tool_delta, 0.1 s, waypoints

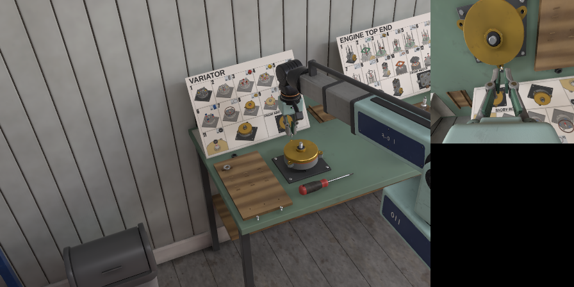R 153 1020 1339, 0 100 -1, -98 0 -21, 7. Base. Camera 1120, -7 62 78, 99 11 0

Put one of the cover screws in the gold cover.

R492496520501499488493 B500500500
